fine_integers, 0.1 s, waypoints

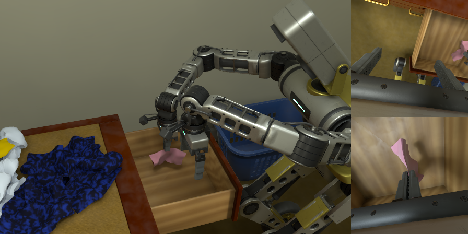R 486 -213 692, 0 0 -100, 0 -100 0, 2. L 518 116 940, 0 0 -100, 0 -100 0, 110. Camera 853 943 1802, -25 -74 -62, -95 31 3
48594,-21306,69238,31395,-17,-65,184,51830,11552,93953,-31414,-13,-7,11000

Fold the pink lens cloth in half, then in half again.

49557,-23188,68164,31330,181,8,8,51828,11518,94023,-31409,-9,-4,11000
